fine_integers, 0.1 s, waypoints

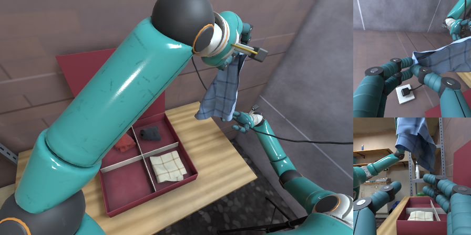R 485 -244 945, 1 91 41, 100 -1 0, 36, tips 0 -27 146, 12 26 147, -12 26 147. L 494 -131 1266, 28 -85 -43, -14 41 -90, 0, tips 0 6 143, 12 -6 145, -12 -5 145. Base. Camera 252 191 1447, 53 -39 -75, -51 -85 8
48547,-24444,94525,-8994,-8917,-13867,3568,0,-2692,14559,1151,2621,14707,-1151,2550,14698,49351,-13080,126570,-4035,24932,-15658,0,0,604,14300,1151,-642,14499,-1152,-548,14477,0,0,0

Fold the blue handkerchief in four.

50396,-25052,95014,-9047,-8934,-13862,3572,0,-2762,14556,1151,2632,14701,-1151,2493,14688,48442,-14063,126847,-4091,24899,-15642,50,0,155,14073,1151,-133,14282,-1152,-157,14291,-19,-43,5
